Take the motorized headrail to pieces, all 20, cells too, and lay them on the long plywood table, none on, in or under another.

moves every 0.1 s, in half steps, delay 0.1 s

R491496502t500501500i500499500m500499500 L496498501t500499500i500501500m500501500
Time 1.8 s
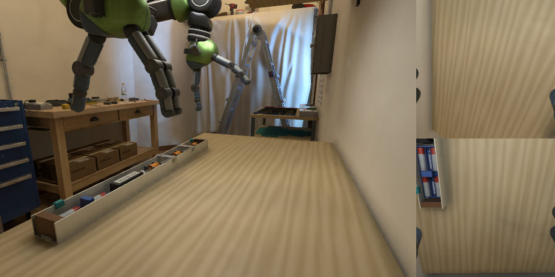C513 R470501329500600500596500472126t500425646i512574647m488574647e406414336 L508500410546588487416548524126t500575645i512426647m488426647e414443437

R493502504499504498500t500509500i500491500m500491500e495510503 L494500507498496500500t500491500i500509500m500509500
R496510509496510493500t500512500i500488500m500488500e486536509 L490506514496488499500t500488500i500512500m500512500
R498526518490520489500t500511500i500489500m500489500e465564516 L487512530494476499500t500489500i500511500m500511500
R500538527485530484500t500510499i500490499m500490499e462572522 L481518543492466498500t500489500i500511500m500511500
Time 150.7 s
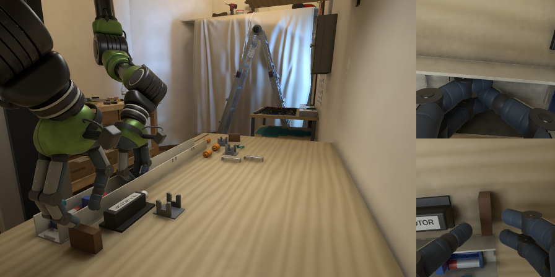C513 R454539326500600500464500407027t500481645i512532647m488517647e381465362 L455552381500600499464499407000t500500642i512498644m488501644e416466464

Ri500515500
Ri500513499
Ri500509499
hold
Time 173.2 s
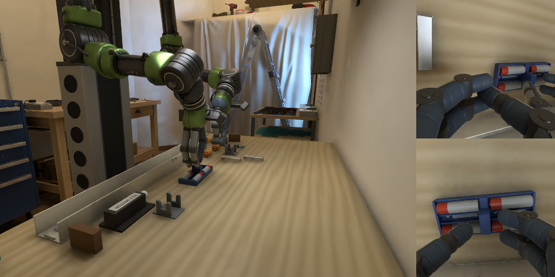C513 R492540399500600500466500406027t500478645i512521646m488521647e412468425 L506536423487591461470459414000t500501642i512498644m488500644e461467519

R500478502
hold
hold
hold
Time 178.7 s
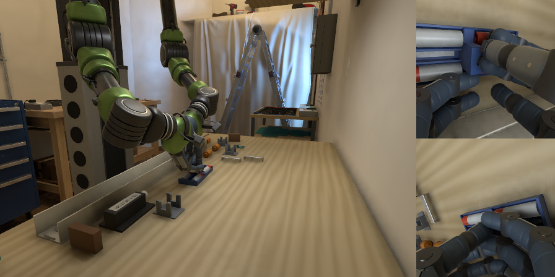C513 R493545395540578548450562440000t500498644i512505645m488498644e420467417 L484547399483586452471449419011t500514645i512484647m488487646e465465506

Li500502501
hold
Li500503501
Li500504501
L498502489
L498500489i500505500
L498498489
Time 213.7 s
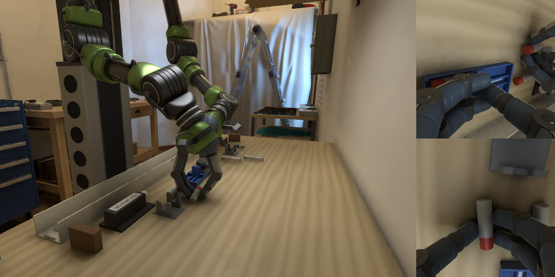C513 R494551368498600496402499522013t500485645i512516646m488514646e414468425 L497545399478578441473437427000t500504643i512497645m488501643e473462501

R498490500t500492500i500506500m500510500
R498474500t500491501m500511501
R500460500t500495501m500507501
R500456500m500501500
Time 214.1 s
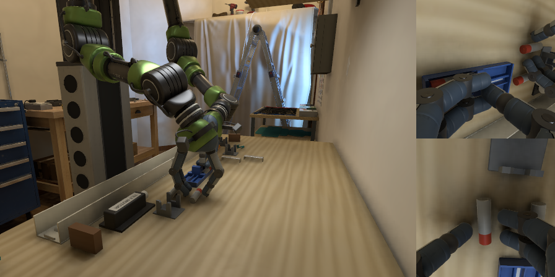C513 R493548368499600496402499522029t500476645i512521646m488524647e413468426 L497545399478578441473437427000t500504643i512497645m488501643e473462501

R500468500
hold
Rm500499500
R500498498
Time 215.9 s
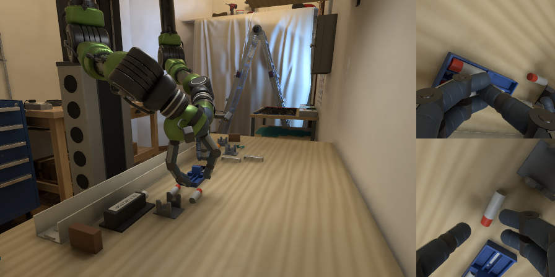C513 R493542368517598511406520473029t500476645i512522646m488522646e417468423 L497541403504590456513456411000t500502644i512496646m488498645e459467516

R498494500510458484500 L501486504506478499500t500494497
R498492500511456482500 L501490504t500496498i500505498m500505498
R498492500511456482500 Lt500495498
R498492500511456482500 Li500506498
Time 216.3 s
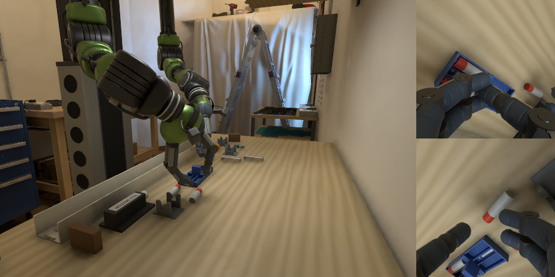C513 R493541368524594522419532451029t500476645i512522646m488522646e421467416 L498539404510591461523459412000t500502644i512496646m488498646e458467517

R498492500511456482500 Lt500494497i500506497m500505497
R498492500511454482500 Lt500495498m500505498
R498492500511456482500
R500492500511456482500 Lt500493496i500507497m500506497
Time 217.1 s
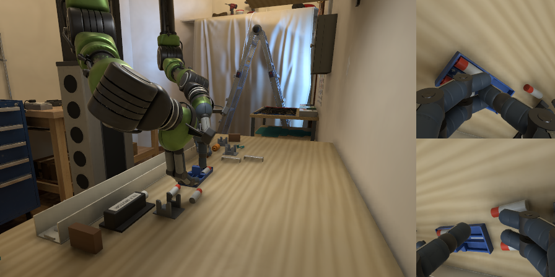C513 R493539368526587542453550427029t500476645i512522646m488522646e431464399 L498539404510591461523460412000t500502643i512497646m488498646e458467517

Lt500489494m500510495
Lt500487493i500512494m500511494
Lt500486492i500513494m500512494
hold
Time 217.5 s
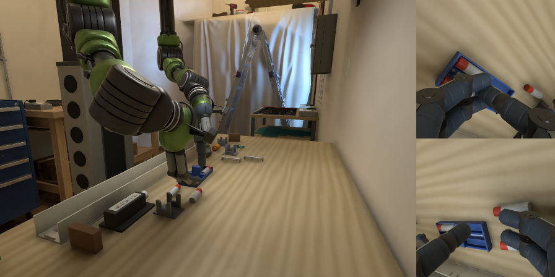C513 R493539368526586544457551426029t500476645i512522646m488522646e431463397 L498539404510591461523460412000t500500643i512498646m488499645e458467517

hold
Lt500487493i500512494
R497498505
hold
Li500511494m500511494
R499498504 Lt500488493
hold
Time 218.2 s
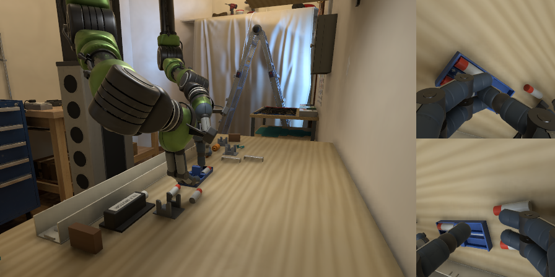C513 R493539368526586544457551426029t500476645i512522646m488522646e431463398 L498539404510591461523460412000t500500643i512498646m488499645e458467517

Lt500487493i500512494
Lt500487492m500512494
Lt500487493m500511494
hold
R499498504 Lm500512494
L499500504m500511494
R499498506 Lt500488493i500511494 B500499500
R501498506 L501500506 B500498500
R500498508 L500498508t500487493 B500497500
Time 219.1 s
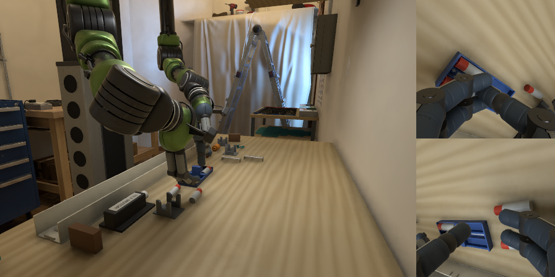C513 R493539368526586544457551426029t500476645i512522646m488522646e431463398 L498539404510591461523460412000t500500643i512498645m488499645e458467517

R500498508 L500498508i500512494 B500496501
R500498510 L500498510 B500496501
R501498513 L502498511 B500495501
R503498515 L503498515t500488493i500511494 B500495500
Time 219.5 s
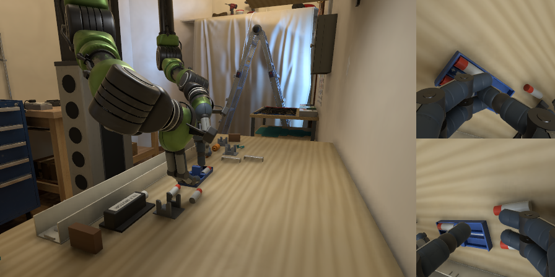C513 R493539368526586544457551426029t500476645i512522646m488522646e430464397 L498539403510591461524460412000t500500643i512498645m488499645e457467517

R502498517 L503498515 B500494500
R502500517 L502498517t500487493 B500494501
R502500517 L504498517i500512494 B501493501
R504500519 L505500520 B501492501
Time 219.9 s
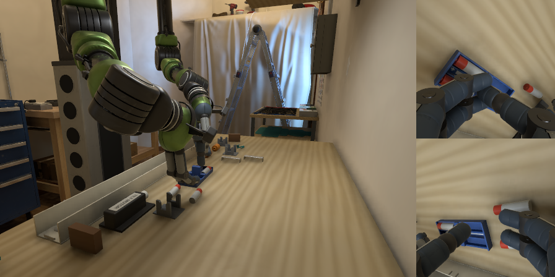C513 R493539368526586544457551426029t500476645i512522646m488522646e429464397 L498539403510591461524460412000t500500643i512498645m488499645e455468516

R504498519 L505500520 B500491501
R505498522 L505500522t500488493i500511494 B500491501
R503498523 L503498523 B500491501
R504498526 L504498526500502498500 B500490501
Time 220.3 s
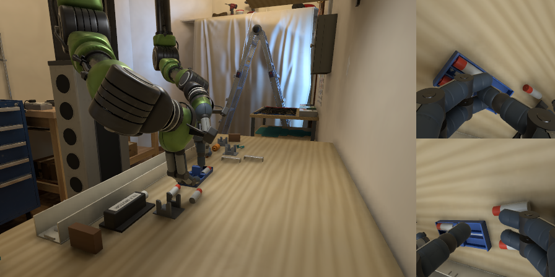C513 R493539368525586545457551426029t500476645i512522646m488522646e427465396 L498539403510591461524460412000t500500643i512498645m488499645e453468515

R506498526500502500500 L506498526t500487492i500512494 B500490502
R506498526 L506500526m500512494 B500489502
R506498528 L506500526t500486492 B500489501
R506498528 L507500529i500513494 B501488501
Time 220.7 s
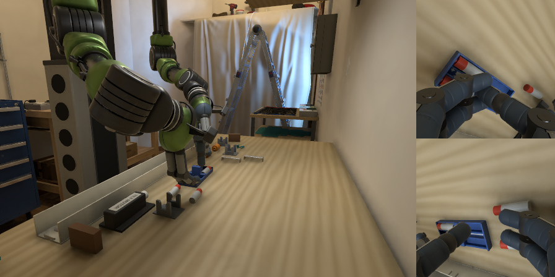C513 R493539368525586544457551426029t500476645i512522646m488522646e424466394 L497539403510591461523460412000t500500643i512498645m488499645e450468513

R506498528 L507498531 B501487502
R507500532 L507498531t500487493i500512494 B500487502
R507500532 L507498531500502500500t500488494i500511495m500511495 B500487501
R504498534 L507498532t500489494i500510495m500510495 B500486501
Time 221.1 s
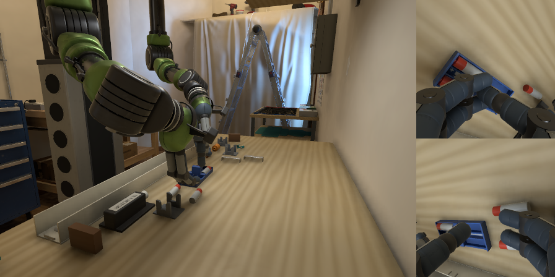C513 R493539367525586544457551426029t500476645i512522646m488522646e422466392 L497539403510591461523460412000t500500643i512498646m488499645e446468512

R506498534500502500500 L508500535t500491495i500509496m500508496 B500485502
R506498534 L508500535t500493496i500507496m500507496 B500485502
R508498535 L510500535t500492496i500508496 B501485502
R508498537 L510498535t500491495i500509496m500508496 B501485502
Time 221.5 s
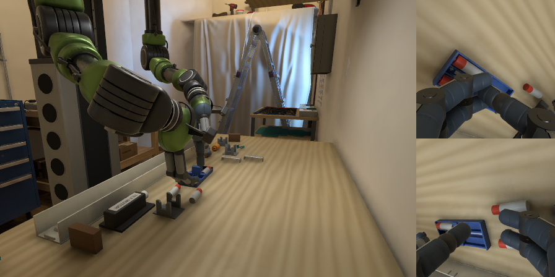C513 R493538367525586544457551426029t500476645i512522646m488522646e418467389 L497539403510591461524460412000t500501643i512497646m488498645e442468509

R508500537 L509500537500502500500t500488493i500511494m500511494 B501485502
R507500539500502498500 L509498537m500510495 B500484502
R509498539 L509500539t500488493m500511494 B500484502
R507498539 L509498539t500486492i500513494m500513494 B500483502
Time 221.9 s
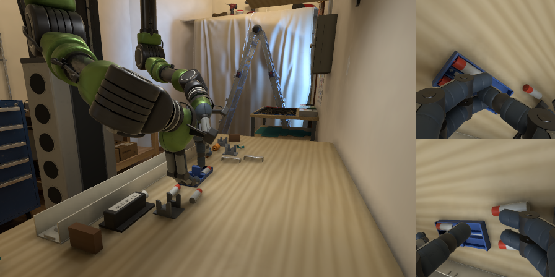C513 R493539367526586545457551426029t500476645i512522646m488522646e415467386 L498539403510591461523460412000t500500643i512498645m488499645e437467505

R507498539 L509500539t500485491i500513493m500513493 B501483502
R509498539 L511500540t500486492 B501483502
R511500540500502500500 L511500540500502500500t500488493i500511494m500511494 B500483502
R509500541 L511498540t500487493 B500483502
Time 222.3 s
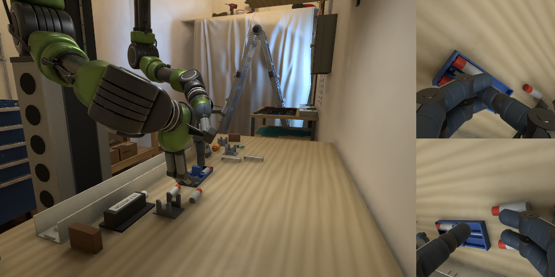C513 R493539367525586545457551426029t500476645i512522646m488522646e411468382 L498539403510591461524460412000t500500643i512498645m488499645e432467500

R508498543 L509498541i500512494 B500482503
R508498543 L508498543 B501482503
R508498543 L510500542t500488493i500511494 B501482502
R509500541500502500500 L513500540t500488494i500511495m500510495 B501482502
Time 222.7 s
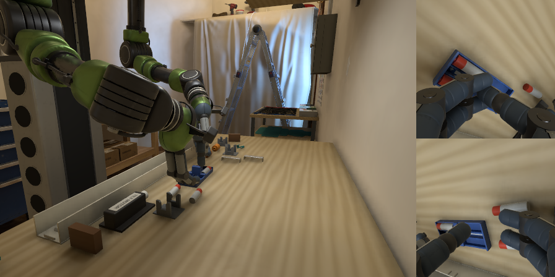C513 R493539367525586544457551425029t500476645i512522646m488522646e407468377 L497538403510591461524459412000t500500643i512498645m488499645e426466494

R510498542 L512500542500502500500 B500482502
R509498541 L510500544 B500482502
R506498543 L508498543t500493496i500507496m500507497 B500482502
R506498543 L508498543t500494497i500506497m500505497 B501482503
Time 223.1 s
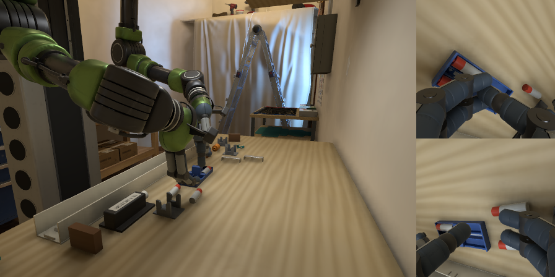C513 R493539367525586544457551425029t500476645i512522646m488522646e403468371 L497539403510591461523459412000t500500643i512498646m488499646e421466487

R509498541500502498500 L510498542m500506497 B501482503
R510500542 L512500542500502500500t500492496i500508496m500507496 B500482502
R510500542 L512500542t500491495i500509496m500509496 B500482502
R508498543500502500500 L510500542 B501482502
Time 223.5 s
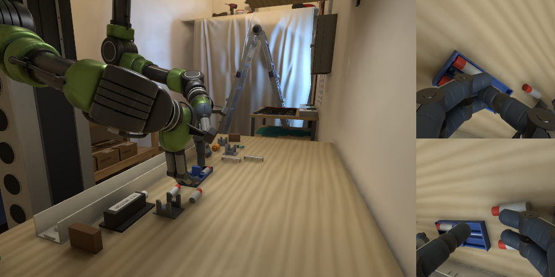C513 R493539367526586544457551425029t500476645i512522646m488522646e399468365 L498539403510591460523459412000t500501643i512497646m488498646e416466478

R508498543 L509500541 B501482502
R509498541 L509500539m500508496 B500483502
R509498539 L509500539t500492496i500508496 B500483502
R507498539 L509498539500502500500 B500483502
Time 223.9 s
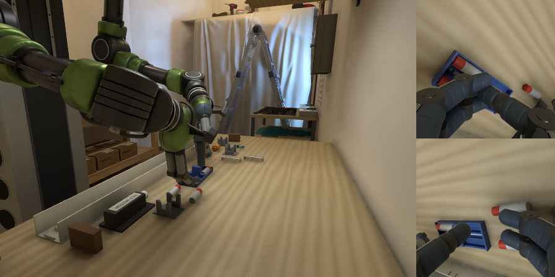C513 R493539367525586544457551425029t500476645i512522646m488522646e396468358 L497539403510591460524459412000t500500643i512497646m488499646e412465470

R507498541500502498500 L511498540 B501483502
R507500539 L511498540m500507496 B501483503
R509500539 L511500540 B500483503
R509500537 L509500537 B500484502
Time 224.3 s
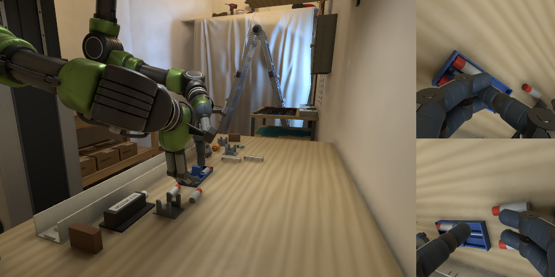C513 R493539367526586544457551425029t500476645i512522646m488522646e394468351 L498539403510591460524459412000t500501643i512497646m488498645e409465460

R505498538 L508500537t500491495i500509496m500509496 B500484501
R506498536500502500500 L508498537500502498500t500490495 B501484502
R506498536 L508500537 B501485502
R508498535 L508498535t500492496i500508496m500508496 B500485502
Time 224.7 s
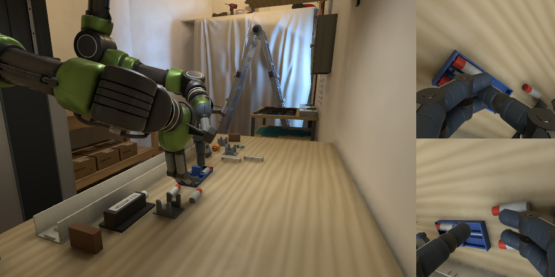C513 R493538367526586544457551425029t500476645i512522646m488522646e392468344 L497539403510591460523459412000t500500643i512497646m488498646e407466452

R508500535 L510500533t500494497i500507497m500506497 B500485502
R506498534 L508498533 B500486502
R505498532 L507500532 B501487502
R507498532 L507500532502502500500 B500487501
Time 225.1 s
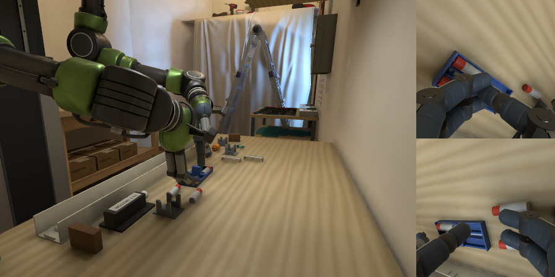C513 R493539368525586544457551425029t500476645i512522646m488522646e391468338 L497539403511591460524459412000t500501643i512497646m488498646e406466444

R507498531500502500500 L507500531 B500487501
R506500528 L507498529 B500487502
R504498528 L506498526 B501488502
R504498526 L506498526 B501489501
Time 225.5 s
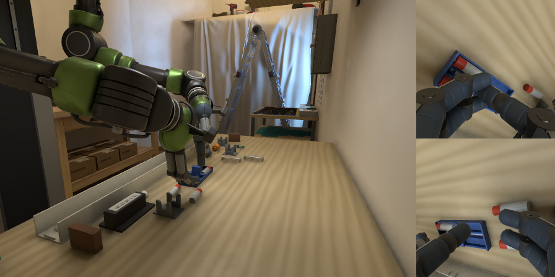C513 R493539368525586544457551425029t500476645i512522646m488522646e391468332 L498539403510591461523459412000t500501643i512497646m488498646e406466438

R506498526 L506500526 B500489501
R506498526 L506500526 B500489502
R505498524 L505500524 B500490501
R503498521 L503498521500502500500 B500491501
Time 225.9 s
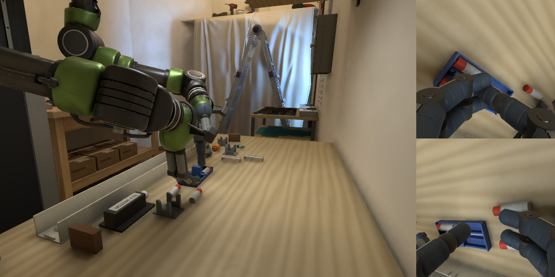C513 R493538368525586544457551425029t500476645i512522646m488522646e391468327 L498539403510591461524459412000t500501643i512497646m488498646e406466433

R504500519 L503498521 B500491501
R502500519 L504498519 B500492501
R502500519500502500500 L504498517 B500493501
R502500517 L504500517 B501493501
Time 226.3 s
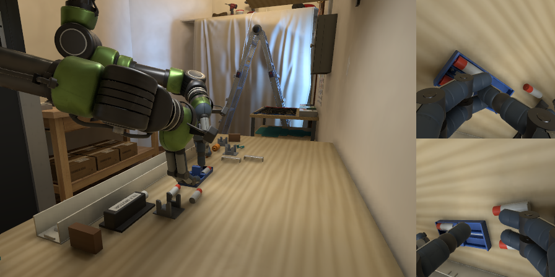C513 R493539368525586544457551425029t500476645i512522646m488522646e391468324 L497539403510591461523459412000t500501643i512497646m488498646e407467429

R502498517 L502500517 B501493501
R501498515 L503500513 B500494501
R501498513 L502498511 B500495501
R500498510 L499498512 B500496500
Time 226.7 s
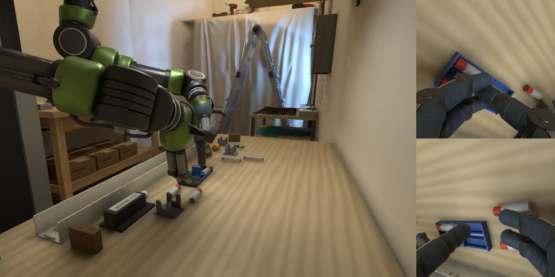C513 R493539368525586544457551425029t500476645i512522646m488522646e391468321 L498539403510591461523459412000t500501643i512497646m488498646e408467426

R500498510 L500498510 B500496500
R500500508 L500500508 B500497500
R501500506 L501500506 B500497501
R501500504
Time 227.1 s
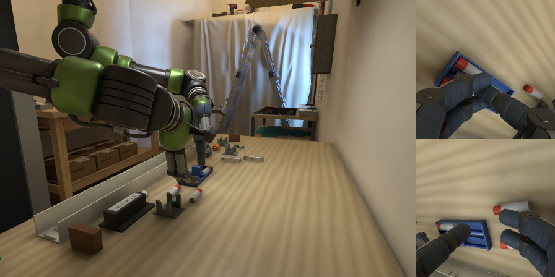C513 R493539368525586544457551425029t500476645i512522646m488522646e392468320 L498539403510591461524459412000t500501643i512497646m488498646e408467424

R499498504 L499498504
hold
hold
hold
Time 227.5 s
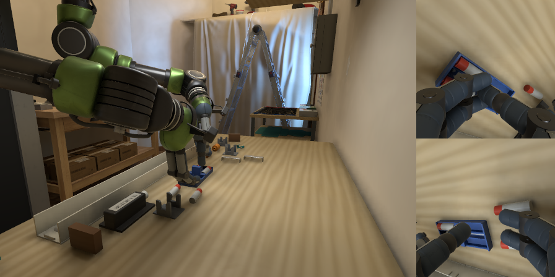C513 R493539368525586544457551425029t500476645i512522646m488522646e392468320 L498539404510591461524459412000t500501643i512497646m488498646e408467424

hold
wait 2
R492500517500496500500t500505500i500496500m500495500 L497500495496504499500
R483502535500494500500 L494502490490510498500
R472504563500488500500t500505500i500496500m500495500 L492506484482518498500
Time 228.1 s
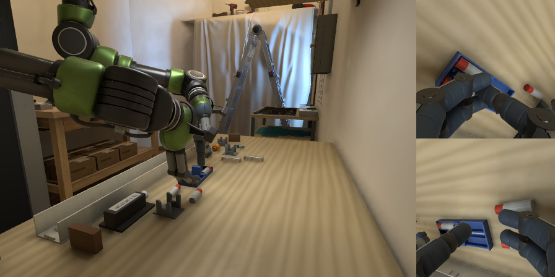C513 R492539370525586544458551425023t500480645i512519646m488519647e392468320 L497539403510591459522458412000t500501643i512497646m488498646e408467424

R463504586500484498500t500505500i500496500m500495500 L491510479476526496500
R457506601502480499500t500505500i500496500m500495500 L488512472472530497500
R454506604502480499500i500496500 L488510472472530497500
R460506587502482500500t500506498i500495499m500495499 L489508477476526498500
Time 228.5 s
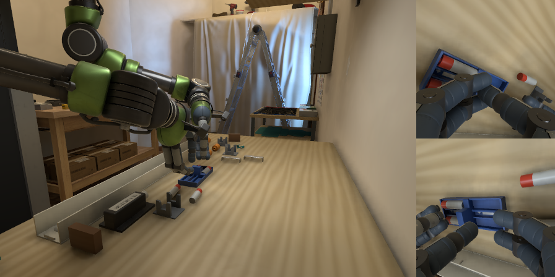C513 R486540385521586547466551421012t500485645i512515646m488514647e393468320 L496541399504584445508445417000t500501643i512497646m488498646e416468426

R469502567500486500500t500501500i500498500m500499500 L492504482482520498500
R480500538
L495500495494506499500
hold
